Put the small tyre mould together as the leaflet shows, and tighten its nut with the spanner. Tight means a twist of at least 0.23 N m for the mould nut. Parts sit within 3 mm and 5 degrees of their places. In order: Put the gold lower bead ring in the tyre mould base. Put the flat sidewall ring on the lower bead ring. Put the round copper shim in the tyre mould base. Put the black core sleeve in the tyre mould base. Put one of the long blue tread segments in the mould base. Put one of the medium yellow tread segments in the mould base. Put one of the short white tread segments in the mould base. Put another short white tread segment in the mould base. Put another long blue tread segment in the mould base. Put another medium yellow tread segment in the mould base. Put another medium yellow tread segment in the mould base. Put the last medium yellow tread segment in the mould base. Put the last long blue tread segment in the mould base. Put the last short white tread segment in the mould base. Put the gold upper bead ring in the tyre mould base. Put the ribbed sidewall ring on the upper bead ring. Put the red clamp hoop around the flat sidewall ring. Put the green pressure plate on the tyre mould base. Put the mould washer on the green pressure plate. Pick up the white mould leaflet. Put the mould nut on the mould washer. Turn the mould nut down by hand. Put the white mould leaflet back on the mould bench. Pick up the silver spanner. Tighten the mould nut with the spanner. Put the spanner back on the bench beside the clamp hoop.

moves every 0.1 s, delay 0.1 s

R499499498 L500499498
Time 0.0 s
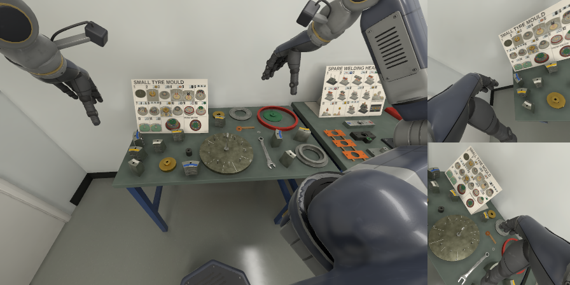C545 R548546360500600500454500589096t515488623i521606624m504606625r487607622l472604602e604545297 L420552334500600500546500411096t515512623i521394624m504394625r487393622l472396602e388535254 E473545

R499498498 L500498498
R500494498e499495501 L499495498e500496501
R500489498e500490501 L499490498e500491500
R499485498e500485501 L499485498e500486500
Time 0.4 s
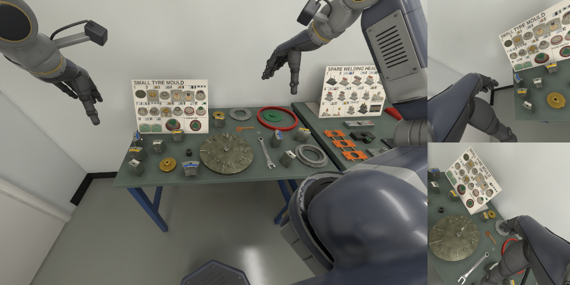C545 R548546360500600500454500589096t515488623i521606624m504606625r487607622l472604602e604546297 L420552333500600500546500411096t515512623i521394624m504394625r487393622l472396602e388535254 E473545

R499481498e499482501 L500481498e500482501
R499477498e499478502 L500477498e501479501
R500474499e498476502 L500474499e502478501
R500476499e498478502 L499477499e501480501
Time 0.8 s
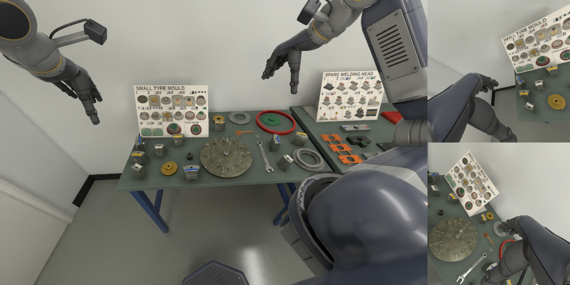C545 R548544360500600500454500589096t515488623i521606624m504606625r487607622l472604602e603544297 L420550334500600500546500411096t515512623i521394624m504394625r487393622l472396602e388534255 E473545

R499479498e499481502 L499480498e500481500
R499480498e500481501 L499481498e500481500
R499480498e500480501 L500480498e500481501
R500479498e500479501 L500479498e500480501
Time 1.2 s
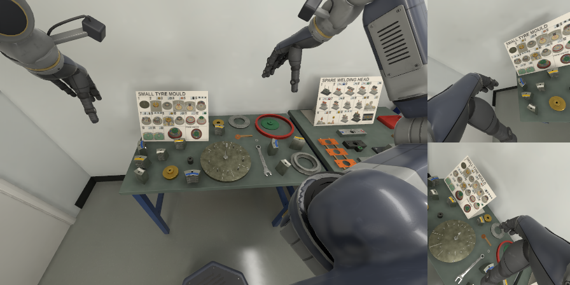C545 R548544360500600500454500589096t515488623i521606624m504606625r487607622l472604602e603545297 L420550334500600500546500411096t515512623i521394624m504394625r487393622l472396602e388535254 E473545

R500478498e500479501 L500478498e500479500
R500478498e499479501 L499478498e500479500
R499479498e499480501 L499480498e500481500
R499481498e499481501 L499481498e500482501
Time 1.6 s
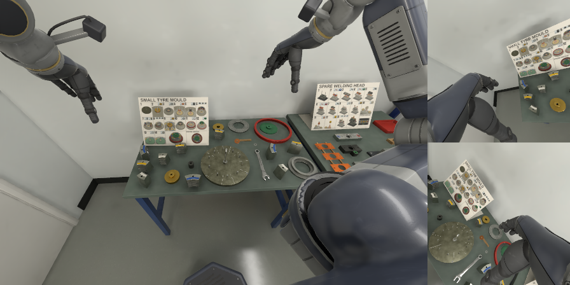C545 R548544360500600500454500589096t515488623i521606624m504606625r487607622l472604602e603545297 L420550334500600500546500411096t515512623i521394624m504394625r487393622l472396602e388535254 E473545

R499480498e499480501 L499480498e500481501
R500478498e499479501 L500479498e500480501
R500478498e499479501 L500479498e500480501
R499479498e499479501 L500479498e500480501
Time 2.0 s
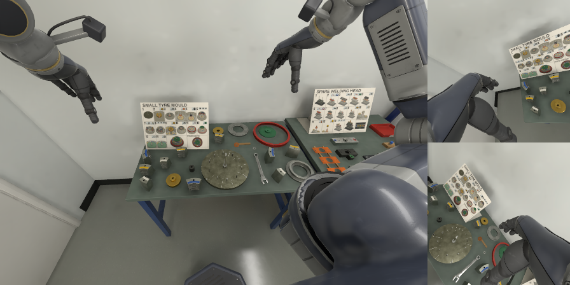C545 R548544360500600500454500589096t515488623i521606624m504606625r487607622l472604602e603545297 L420551333500600500546500411096t515512623i521394624m504394625r487393622l472396602e388535254 E473545

R499478498e499479501 L499478498e500479500
R499479498e499480501 L499479498e500480500
R499479498e499480501 L499480498e500481501
R500479498e499480501 L500479498e500480501
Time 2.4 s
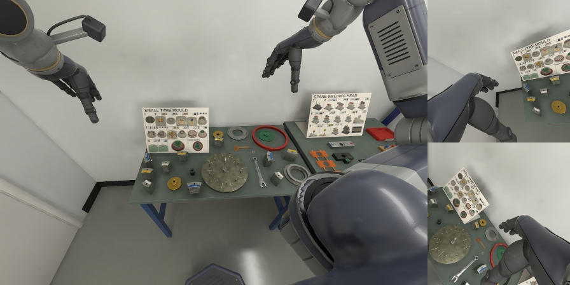C545 R548544360500600500454500589096t515488623i521606624m504606625r487607622l472604602e603545297 L420550333500600500546500411096t515512623i521394624m504394625r487393622l472396602e388535254 E473545

R500479498e500480501 L500479498e500480501
R500480498e500480501 L499480498e500480500
R499481498e500481501 L499482498e499482500
R499485498e501484500 L499486498e499484500
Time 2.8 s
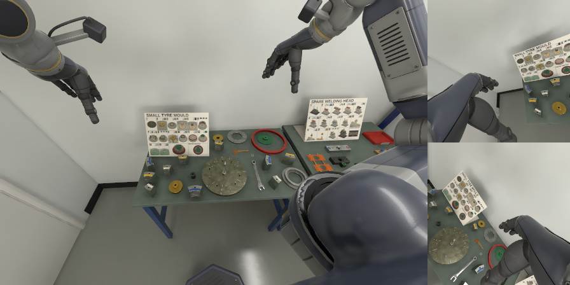C545 R548545360500600500454500589096t515488623i521606624m504606625r487607622l472604602e603545297 L420551333500600500546500411096t515512623i521394624m504394625r487393622l472396602e388535254 E473545

R499490498e500489500 L499490498e499489500
R499495498
L500498498
hold
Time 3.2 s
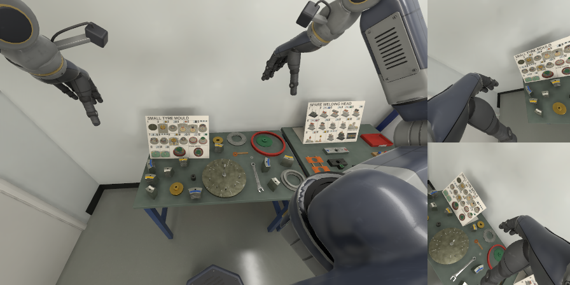C545 R548546360500600500454500589096t515488623i521606624m504606625r487607622l472604602e604545297 L420552333500600500546500411096t515512623i521394624m504394625r487393622l472396602e388535254 E473545

hold
hold
L499499498
L495502497
L488510496499500501500
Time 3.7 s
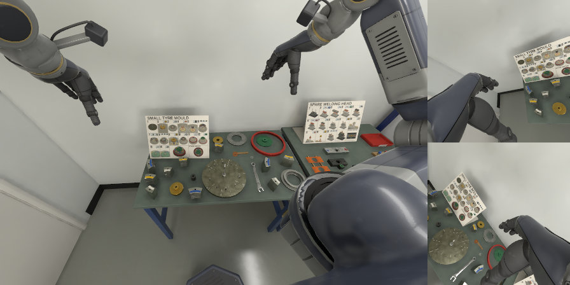C545 R548546360500600500454500589096t515488623i521606624m504606625r487607622l472604602e604545297 L420552333500600500546500411096t515512623i521394624m504394625r487393622l472396602e387535254 E473545

L478519493497500501500
L468527490496500501500
L461535486495501501500
L457542479494501501500
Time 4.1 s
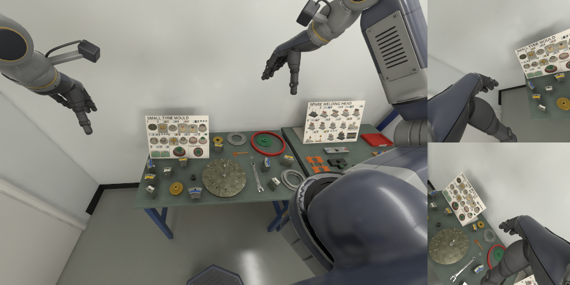C545 R548546360500600500454500589096t515488623i521606624m504606625r487607622l472604602e603545297 L411560331498600496546497411096t515512623i521394624m504394625r487393622l472396602e383540250 E473545

L454548473494501501500
L453552467494502500500
Re499500502 L456554461494503499500e485543457
L461555456495504499500e491547453
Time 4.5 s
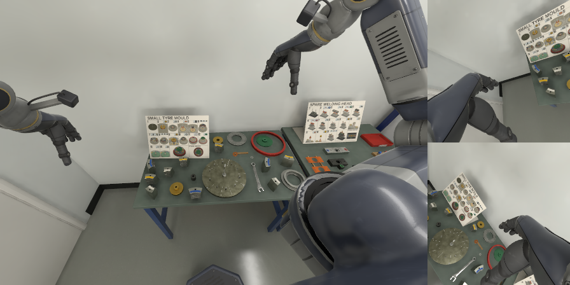C545 R548546360500600500454500589096t515488623i521606624m504606625r487607622l472604602e604545297 L391581320497599486544489411096t515512623i521394624m504394625r487393622l472396602e374555235 E473545

L468554454497504498500e497547448
L476551453499504497500e505547448
L483546454500504497500e512547450
L491540457502504498500e519544453
